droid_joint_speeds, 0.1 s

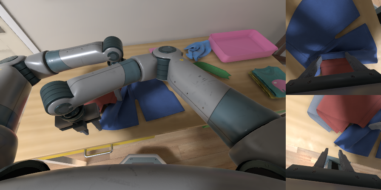R joints 74 -17 -92 108 76 -97 106, 292 214 826, 0 0 -100, 33 -94 0, 44. L joints 69 31 -78 116 73 -98 -18, 513 111 805, 0 0 -100, -98 18 0, 100. Torso joints 646. Base. Head 0 57. Camera 125 2 1358, 54 0 -84, 0 -100 0

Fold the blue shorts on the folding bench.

[0.00, 0.00, 0.00, 0.00, 0.00, 0.00, 0.00, 0.66, -0.02, 0.00, -0.01, -0.01, -0.02, 0.01, 0.00, 0.22, 0.000, 0.000, 0.000, 0.00, 0.00, 0.00]
